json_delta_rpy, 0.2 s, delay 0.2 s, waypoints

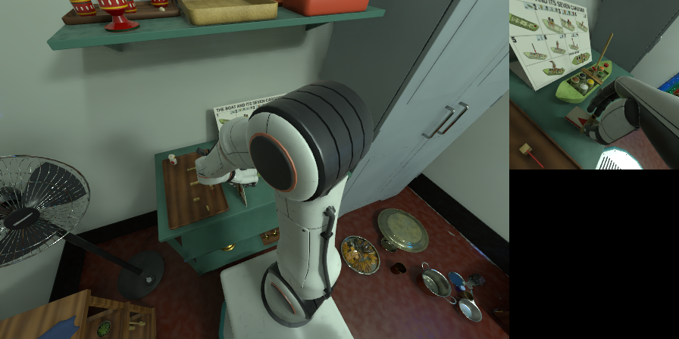R 514 16 113, 21 6 -98, 27 -96 0, 28, tips 21 42 177, 34 91 178, 9 91 178, -14 57 94, -30 55 85. Base. Camera 14 130 788, 61 -23 -76, -35 -94 0

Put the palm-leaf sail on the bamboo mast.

{"arm": {"position": {"x": -1.0, "y": 0.2, "z": -2.0}, "rotation": {"roll": 2.3, "pitch": -8.7, "yaw": -0.1}, "thumb": {"thumb_x": 0.3, "thumb_y": 0.9, "thumb_z": -0.1}, "index": {"index_x": 0.0, "index_y": 0.1, "index_z": 0.0}, "middle": {"middle_x": 0.0, "middle_y": 0.1, "middle_z": 0.0}, "ring": {"ring_x": -0.1, "ring_y": 0.1, "ring_z": 0.1}, "little": {"little_x": -0.5, "little_y": 0.7, "little_z": -1.0}}, "base": {"forward": -0.3, "left": 0.1, "turn_left": 0.0}}
